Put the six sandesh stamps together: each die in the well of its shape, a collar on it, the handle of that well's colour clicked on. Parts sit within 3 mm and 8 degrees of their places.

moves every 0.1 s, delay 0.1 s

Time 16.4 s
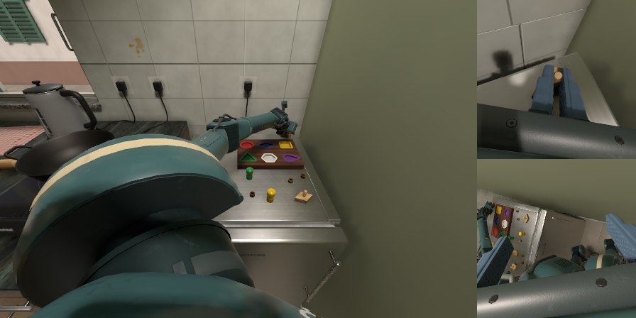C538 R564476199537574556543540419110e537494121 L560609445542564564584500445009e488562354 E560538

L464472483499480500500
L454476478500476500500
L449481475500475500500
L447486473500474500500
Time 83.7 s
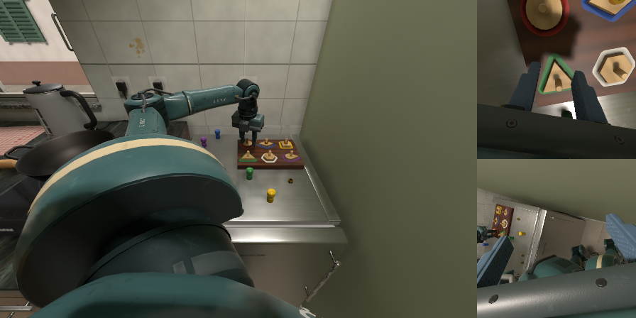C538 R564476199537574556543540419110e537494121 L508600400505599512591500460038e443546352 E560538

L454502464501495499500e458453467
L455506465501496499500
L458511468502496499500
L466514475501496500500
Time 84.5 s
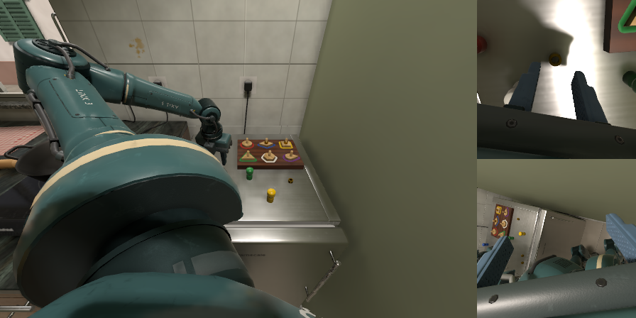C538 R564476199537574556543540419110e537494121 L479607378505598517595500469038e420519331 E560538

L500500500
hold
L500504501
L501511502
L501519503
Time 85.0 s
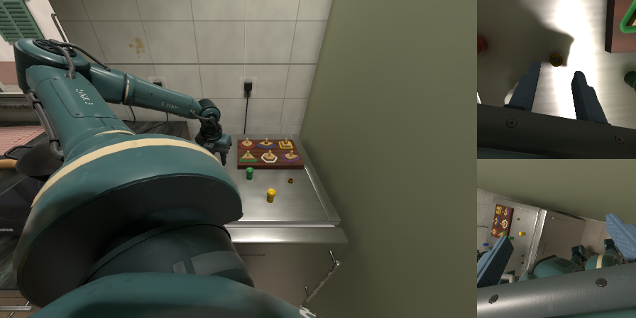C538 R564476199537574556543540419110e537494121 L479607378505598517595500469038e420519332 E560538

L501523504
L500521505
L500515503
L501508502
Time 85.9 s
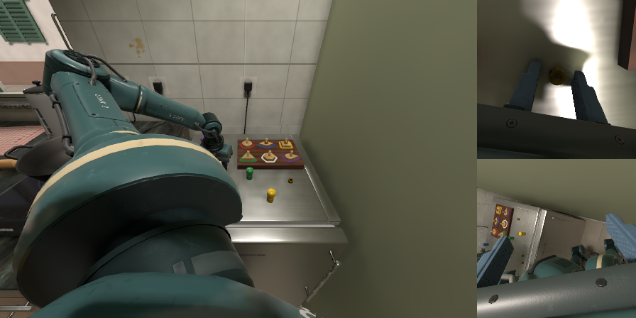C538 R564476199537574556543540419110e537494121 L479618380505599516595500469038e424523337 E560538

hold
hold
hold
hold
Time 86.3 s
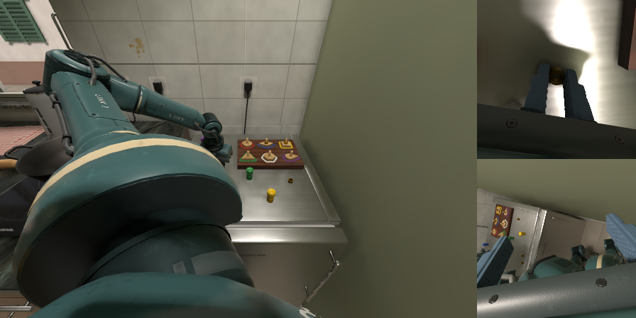C538 R564476199537574556543540419110e537494121 L479618380505599516595500469018e424523337 E560538

hold
L502495503
L506488508
L514482517
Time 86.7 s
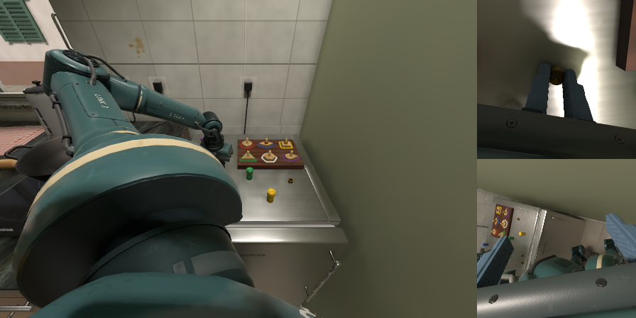C538 R564476199537574556543540419110e537494121 L480617381505598516595500469017e424523337 E560538

L522479528
L527479535
L529481538
L530483539
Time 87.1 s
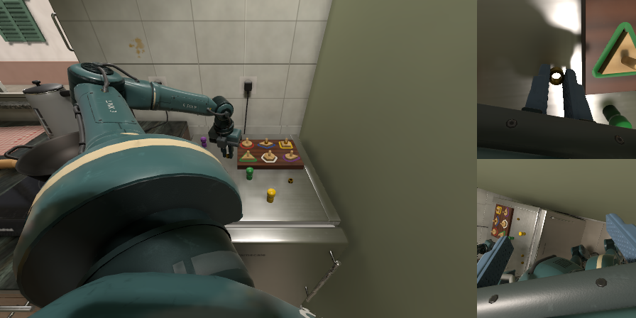C538 R564476199537574556543540419110e537494121 L489608393505599516595500469017e427529341 E560538

L530485539
L529488539
L527490537
L523493530
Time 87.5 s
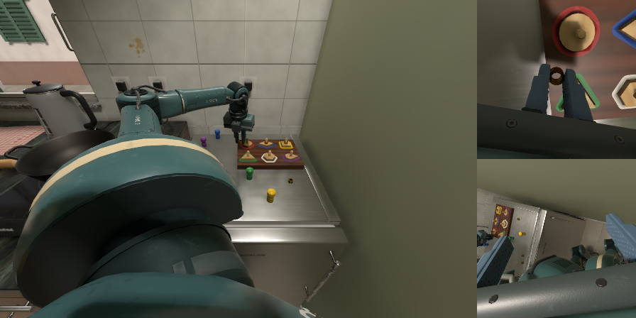C538 R564476199537574556543540419110e537494121 L502602409505599516595500469017e440543350 E560538

L516497521e527513509
L509499512
L504500505
hold
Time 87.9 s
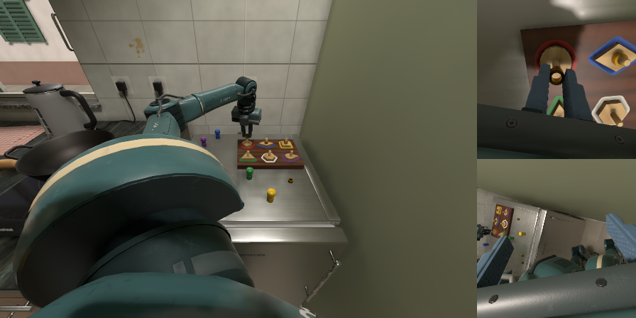C538 R564476199537574556543540419110e537494121 L508601417505599516595500469017e452550355 E560538

hold
hold
L500500501
L500501502
L500503502
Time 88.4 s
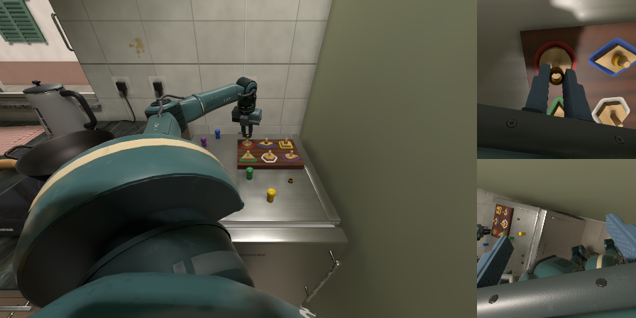C538 R564476199537574556543540419110e537494121 L508601417505598517595500469017e452550355 E560538

L500505501
L500507500
L500508500
L500511500
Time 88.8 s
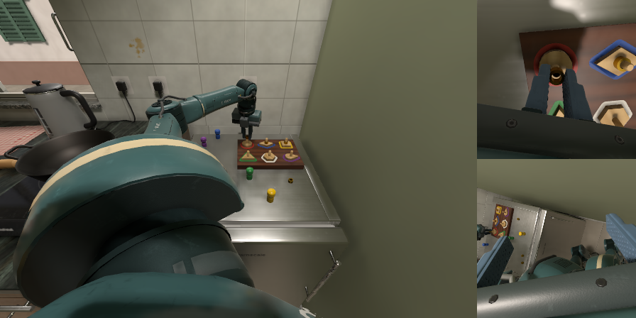C538 R564476199537574556543540419110e537494121 L508604418505598517595500469017e453551355 E560538

L500513500
L500513500
L500511500
L500507500
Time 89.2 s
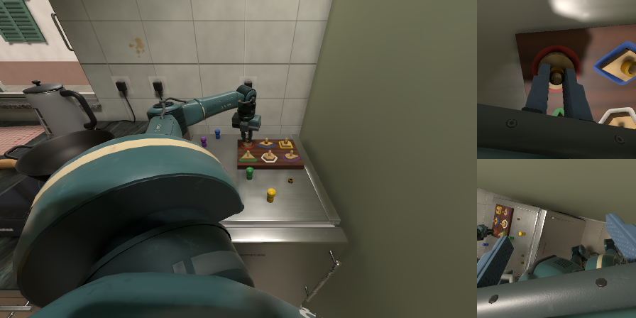C538 R564476199537574556543540419110e537494121 L508609418505598517595500469017e453552355 E560538

hold
hold
hold
L500501500500500500521
hold
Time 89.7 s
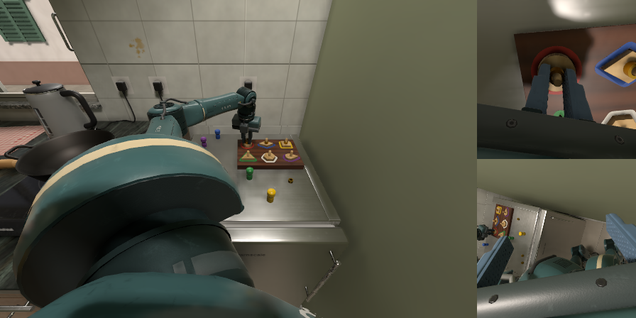C538 R564476199537574556543540419110e537494121 L508610418505598517595500469017e453552355 E560538

hold
hold
hold
hold
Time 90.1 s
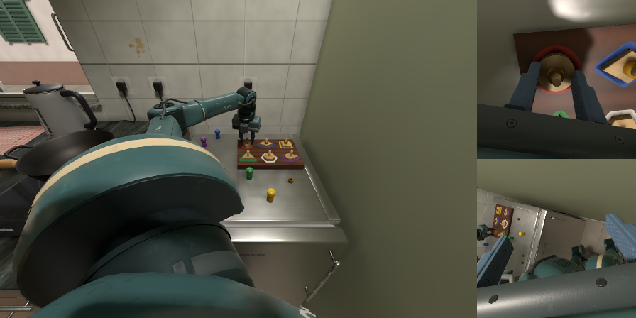C538 R564476199537574556543540419110e537494121 L508610418505598517595500469038e453552355 E560538

L500500500
hold
L501494498
L503484495
L509478487501501499500
L518477474502502499500
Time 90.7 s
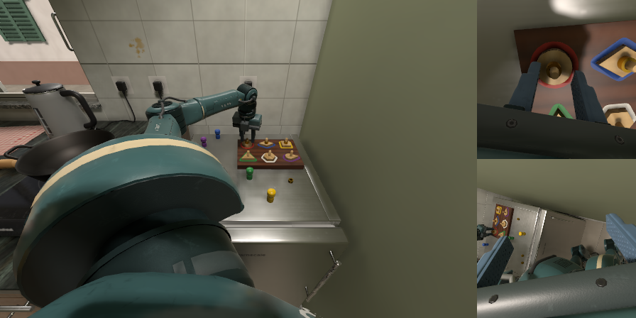C538 R564476199537574556543540419110e537494121 L509605416505598517595500469038e452552355 E560538

L524482463503503499500
L527489458504504499500
L527496457503504499500
L528500457503504499500
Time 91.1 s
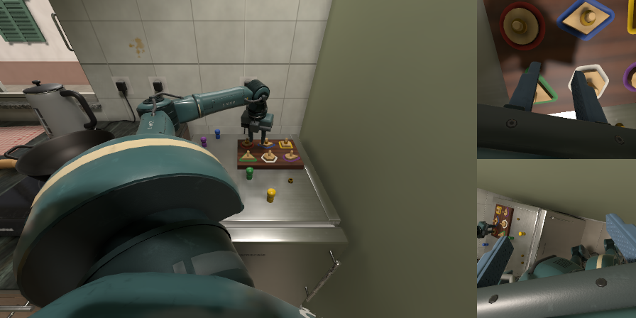C538 R564476199537574556543540419110e537494121 L519599401508597522594501465038e448549354 E560538

L528503457503504498500
L529505456503504498500
L529507457503504498500
L528509458503504499500
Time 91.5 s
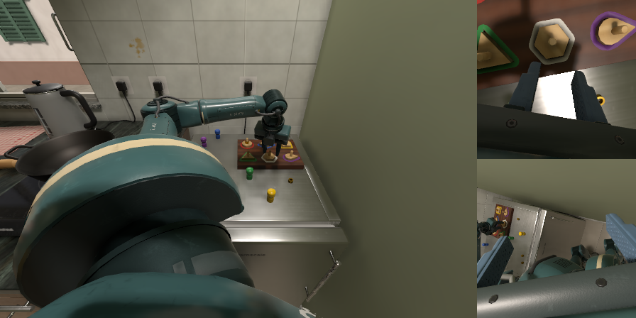C538 R564476199537574556543540419110e537494121 L531600382511596526591500459038e450550354 E560538

L527510459502504499500
L526511462502503498500
L521511470502502498500
L515510480502502499500
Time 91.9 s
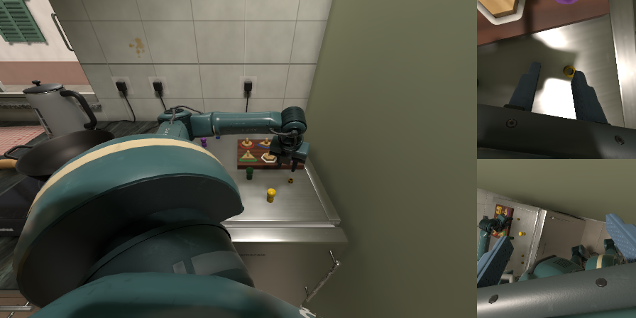C538 R564476199537574556543540419110e537494121 L542605366515594529589500455038e458556355 E560538

L508507489
L503504495500501500500
hold
hold
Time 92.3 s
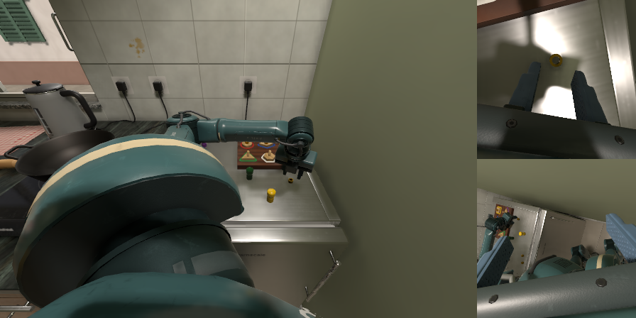C538 R564476199537574556543540419110e537494121 L545607362516594530589500454038e462560355 E560538

L501507504
L502514507
L503520507e502501500
L504521507e503502500
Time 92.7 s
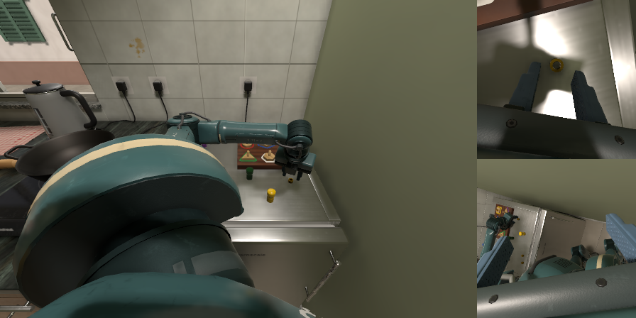C538 R564476199537574556543540419110e537494121 L545610363516594530589500454038e462561355 E560538

L503516506e503505499
L502511504e502505499
L501505502
hold
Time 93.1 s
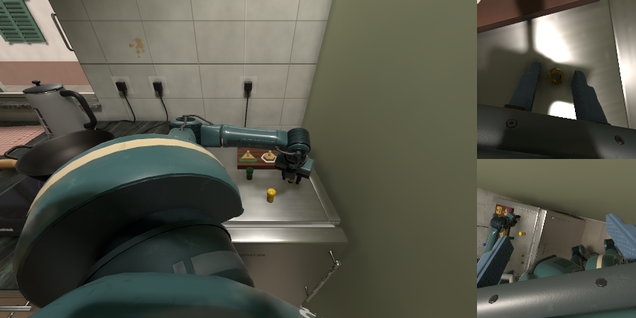C538 R564476199537574556543540419110e537494121 L546617365516594530588500453038e463562355 E560538

hold
L500500500500500500462
hold
hold
hold
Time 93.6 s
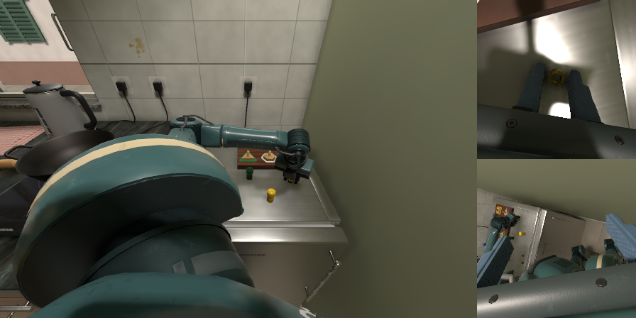C538 R564476199537574556543540419110e537494121 L546617365516594530588500453024e463562355 E560538

hold
hold
L500498501
L501489506
L502479514
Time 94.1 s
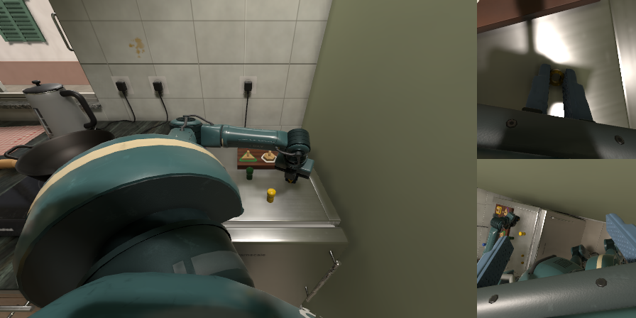C538 R564476199537574556543540419110e537494121 L546617366516594530588500453016e463562355 E560538

L505473527
L507471539
L508473544
L507478542
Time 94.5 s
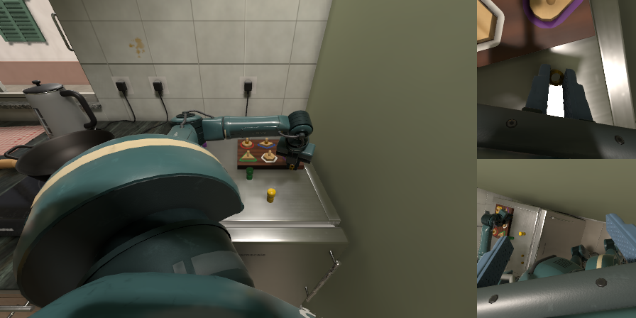C538 R564476199537574556543540419110e537494121 L548607376516594530589500453016e465559356 E560538

L505487534
L503494523
L502499511
L501500504
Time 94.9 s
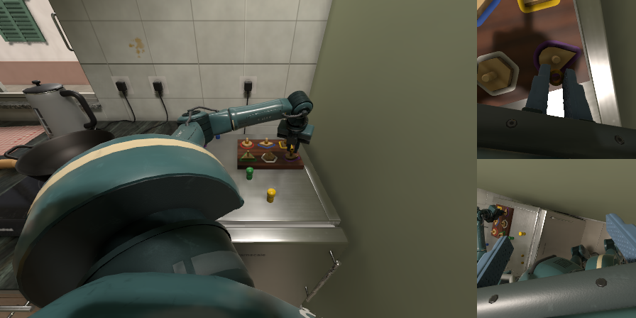C538 R564476199537574556543540419110e537494121 L551601391516594530588500453016e470558356 E560538

hold
hold
L502501504
L504501508
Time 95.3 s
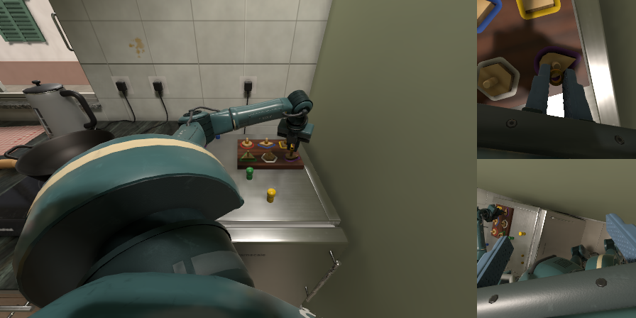C538 R564476199537574556543540419110e537494121 L551601392516594530588500453016e470558356 E560538

L504503507
L502504503
L500507501
L499508500
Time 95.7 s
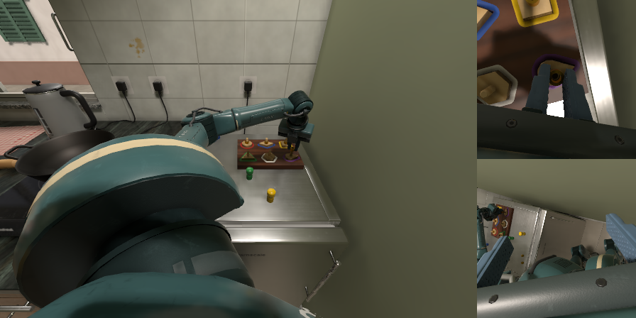C538 R564476199537574556543540419110e537494121 L552602394516594530588500453016e472559356 E560538

L500511500
L500513500
L500514500
L500511500
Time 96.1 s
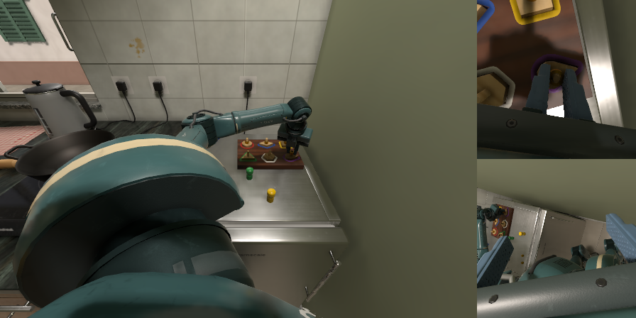C538 R564476199537574556543540419110e537494121 L552607394516594530588500453016e472560356 E560538

L500506500
hold
hold
hold
L500501500500500500522
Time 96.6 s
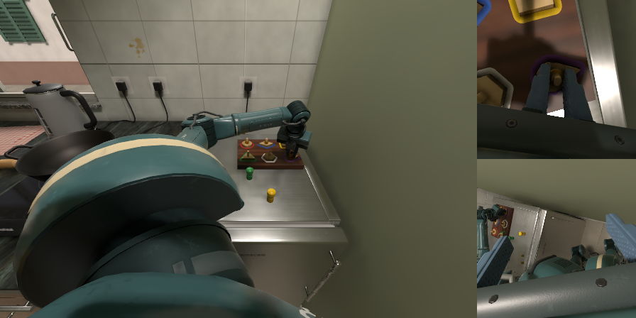C538 R564476199537574556543540419110e537494121 L552609394516594530588500453016e472561356 E560538

hold
hold
hold
hold
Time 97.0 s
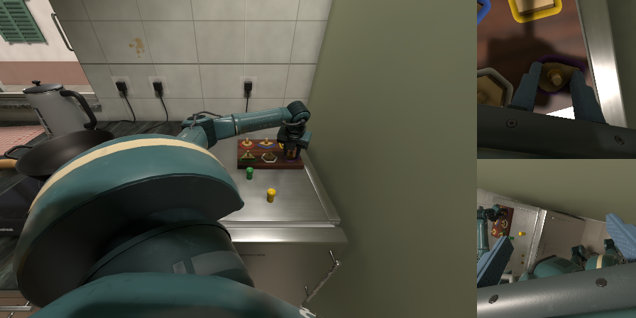C538 R564476199537574556543540419110e537494121 L552609394516594530588500453038e472561356 E560538

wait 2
L500499500
L496494497500501500500
L489486492501504500500
L477483486502511499500
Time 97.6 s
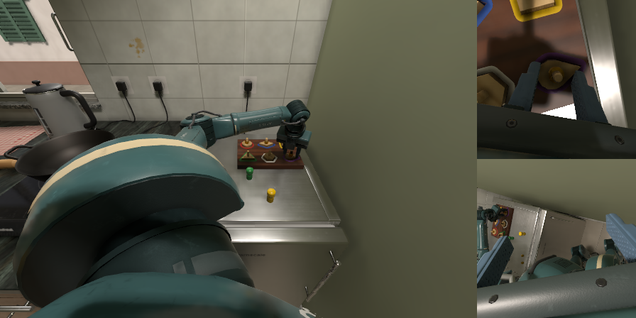C538 R564476199537574556543540419110e537494121 L551607393516594530588500452038e471561356 E560538

L465484478503520498500
L457488472503527497500
L455491468503529497500
L454494466503529497500
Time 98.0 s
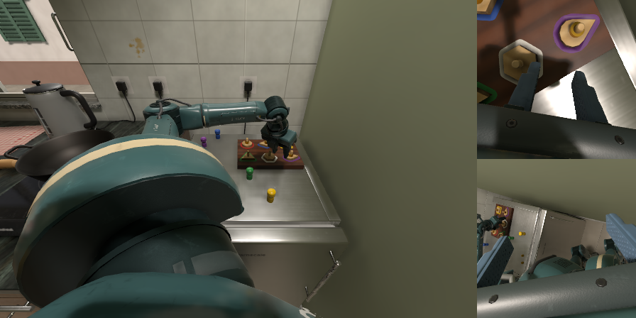C538 R564476199537574556543540419110e538494121 L536601384528592528570500428038e451552354 E560538

L454497466502529496500
L454499466502529496500e454447463
L454500465501529496500e461456460
L454500465501529496500e465467458
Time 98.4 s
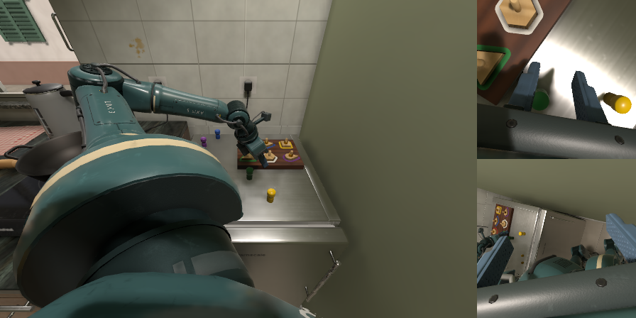C538 R564476199537574556543540419110e537494121 L517600369542589516535501406038e428529342 E560538

L454502467501528495500e468480458
L455504466500528495500e467495458
L454505464500529495500
L456507463499529495500
